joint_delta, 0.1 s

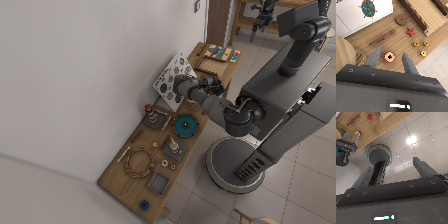R joints 157 52 -125 137 -78 41 167, 340 -349 450, 0 0 -100, 0 -100 0, 110. L joints 78 -3 -120 105 -44 -61 -28, 462 -80 90, 59 -36 -72, -51 -86 1, 59. Torso joints 826. Base. Camera -28 619 1118, 47 -28 -84, -67 -73 -14

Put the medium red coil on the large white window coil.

L456477506439480479522500 B500500500
